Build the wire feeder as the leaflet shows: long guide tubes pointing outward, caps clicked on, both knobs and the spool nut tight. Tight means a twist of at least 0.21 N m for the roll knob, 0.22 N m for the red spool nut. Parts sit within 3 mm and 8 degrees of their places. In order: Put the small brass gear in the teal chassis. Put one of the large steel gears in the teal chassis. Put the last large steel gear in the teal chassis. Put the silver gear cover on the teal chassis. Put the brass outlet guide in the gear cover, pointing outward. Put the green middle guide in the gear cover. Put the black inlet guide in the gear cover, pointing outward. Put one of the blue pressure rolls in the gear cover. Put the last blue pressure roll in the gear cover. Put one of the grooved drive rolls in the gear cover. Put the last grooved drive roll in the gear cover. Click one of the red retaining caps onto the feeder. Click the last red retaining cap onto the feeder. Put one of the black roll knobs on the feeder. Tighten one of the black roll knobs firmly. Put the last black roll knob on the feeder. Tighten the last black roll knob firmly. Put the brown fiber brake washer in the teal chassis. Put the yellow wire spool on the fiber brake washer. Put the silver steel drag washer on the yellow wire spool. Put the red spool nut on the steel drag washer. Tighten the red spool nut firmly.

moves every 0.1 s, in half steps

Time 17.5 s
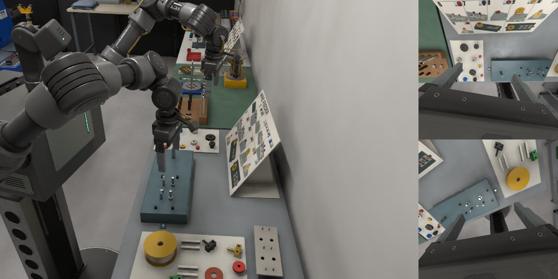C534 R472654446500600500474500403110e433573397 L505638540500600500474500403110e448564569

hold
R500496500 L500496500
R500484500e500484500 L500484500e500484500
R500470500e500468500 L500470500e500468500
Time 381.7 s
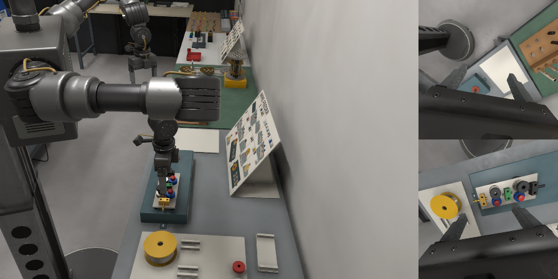C534 R467680449501600501502499600102e493582405 L432650576500600500579500562090e397554619

R498502399
R499504395499500502504
R501504396
R501506398500500500503
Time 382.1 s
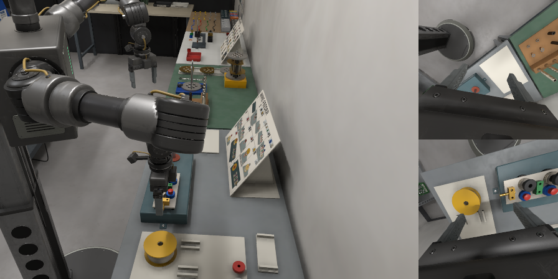C534 R467681427500600500502500600109e485584380 L432650576500600500579500562090e397554619

R500512399
R499522410
R499542437
R501558465
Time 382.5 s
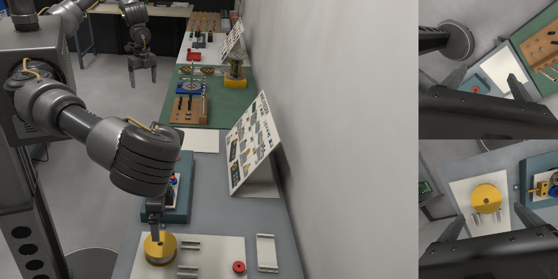C534 R466688411500600501502499600109e472589358 L431650576500600500579500562090e397553619

R502560486
R503554497
R499544502
R497534501
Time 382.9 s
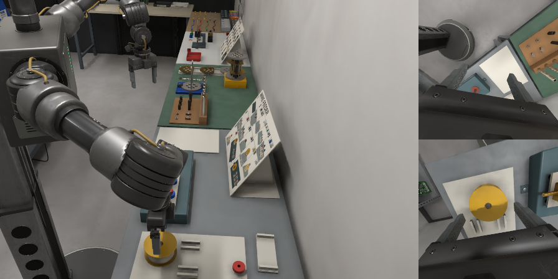C534 R467699410500600500502500600109e472596358 L432650576500600500579500562090e397553619

R498526499
R500522500
R500518500
R502514501
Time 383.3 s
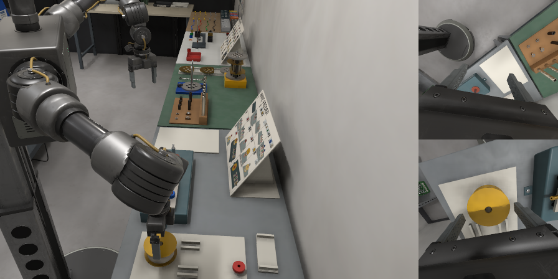C534 R467704410500600500502500600109e472599359 L431650576500600500579500562090e397553619

hold
hold
hold
hold
hold
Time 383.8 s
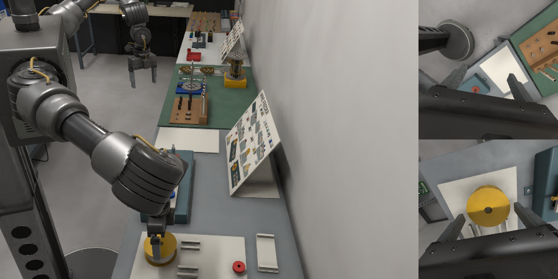C534 R467704410500600500502500600109e472600359 L431650576500600500579500562090e397553619

R500506500
R500514500
R500522500
R500526500e496526501
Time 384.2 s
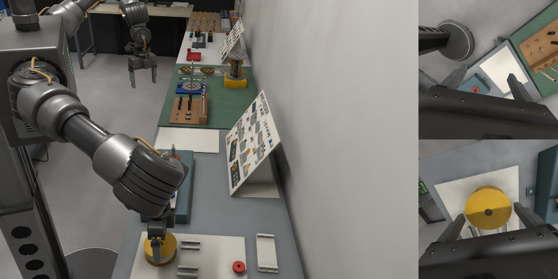C534 R467707410500600500502500600109e472602360 L431650576500600500579500562090e397553619

R500528500
R498528499e494528500
R500524500
R498522499
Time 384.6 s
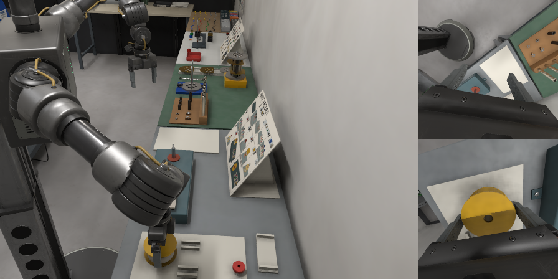C534 R467713410500600500502500600109e471607360 L431650576500600500579500562090e397554619

R500518500
R500514500
R500512500
R498510499
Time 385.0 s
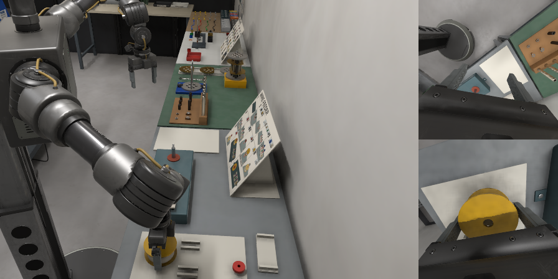C534 R467716410500600500502500600109e471609360 L431650576500600500579500562090e397554619

hold
hold
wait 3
R500500500500500500493
hold
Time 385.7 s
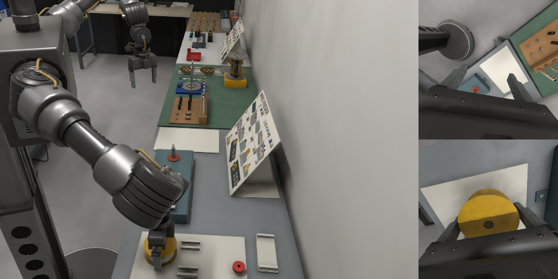C534 R467717410500600500502500600108e471610360 L431650576500600500579500562090e397554619

hold
R499500502500500500493
hold
R500500500500500500493
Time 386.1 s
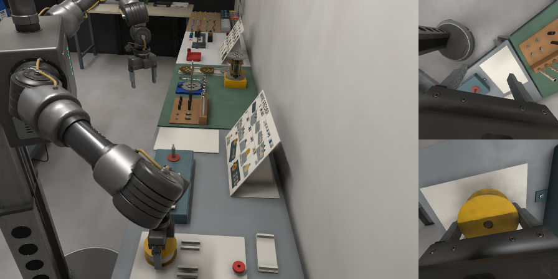C534 R467717410500600500502500600099e471610360 L431650576500600500579500562090e397554619

hold
hold
hold
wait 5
R499492502
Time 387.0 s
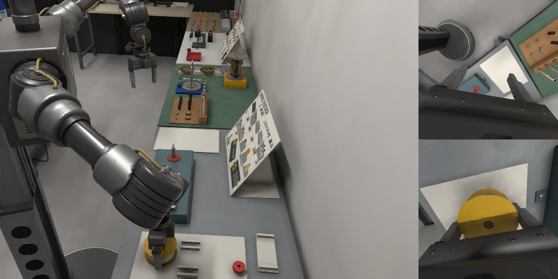C534 R467717410500600500502500600099e471610360 L431650576500600500579500562090e397554619

R500482500
R502468501
R499456502
R497438501
